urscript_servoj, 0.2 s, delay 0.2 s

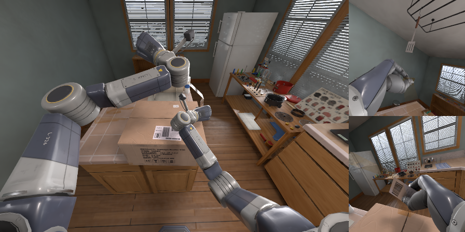R joints -10 41 -24 77 -55 -90 120, 657 -159 1251, 82 -14 -55, 1 -97 26, 0, tips 16 41 123, 21 50 125, 5 48 124, -12 45 121, -27 49 110. L joints 8 103 -83 73 -4 -102 127, 675 101 1575, 97 15 -21, -1 -79 -62, 0, tips 21 -45 122, 17 -53 124, 7 -45 62, -10 -44 55, -22 -43 50. Torso joints 802. Base. Head 0 41. Camera 122 1 1671, 75 0 -66, 0 -100 0
servoj([-0.1823, 0.7148, -0.4127, 1.3451, -0.9611, -1.5721, 2.1012]) # right
rq_move(255) # right
set_thumb([0.016, 0.041, 0.123]) # right
set_index([0.021, 0.050, 0.125]) # right
set_middle([0.005, 0.048, 0.124]) # right
set_ring([-0.012, 0.045, 0.121]) # right
set_little([-0.027, 0.049, 0.110]) # right
servoj([0.1332, 1.7970, -1.4425, 1.2754, -0.0771, -1.7754, 2.2208]) # left
rq_move(255) # left
set_thumb([0.021, -0.045, 0.122]) # left
set_index([0.017, -0.053, 0.124]) # left
set_middle([0.007, -0.045, 0.062]) # left
set_ring([-0.010, -0.044, 0.055]) # left
set_little([-0.022, -0.043, 0.050]) # left
set_torso([0.802])
set_base([0.000, 0.000, 0.0000])
set_head([0.0009, 0.7214])

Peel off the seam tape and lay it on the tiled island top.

servoj([-0.0621, 0.6510, -0.2579, 1.4931, -0.7206, -1.4841, 2.0795]) # right
set_thumb([0.023, 0.086, 0.090]) # right
set_index([0.018, 0.022, 0.107]) # right
set_middle([0.005, 0.037, 0.117]) # right
set_ring([-0.011, 0.039, 0.117]) # right
set_little([-0.027, 0.049, 0.109]) # right
servoj([-0.1202, 1.7650, -1.4860, 1.0574, -0.1112, -1.8164, 2.2703]) # left
set_thumb([0.021, -0.087, 0.092]) # left
set_index([0.028, -0.007, 0.085]) # left
set_ring([-0.010, -0.044, 0.056]) # left
set_little([-0.022, -0.042, 0.051]) # left
set_torso([0.804])
set_base([0.000, 0.000, -0.0002])
set_head([0.0006, 0.7200])
